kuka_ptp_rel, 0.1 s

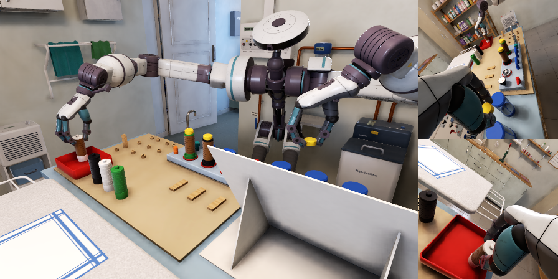R joints -17 105 54 89 79 -59 33, 788 -636 112, 0 0 -100, 96 -29 0, 28, tips 22 32 153, 30 81 155, 6 81 154. L joints 132 51 -75 92 116 -79 -35, 761 194 214, 0 0 -100, -21 98 0, 21, tips 21 -37 153, 29 -79 154, 6 -80 154. Torso joints 280. Base. Camera 1444 192 479, -85 -36 -38, -38 92 -2

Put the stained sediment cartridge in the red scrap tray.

R: PTP_REL {A1 -0.15, A2 0.05, A3 -0.11, A4 0.07, A5 -0.10, A6 0.23, A7 0.21}
R: GRIP(13.3)
L: GRIP(6.6)
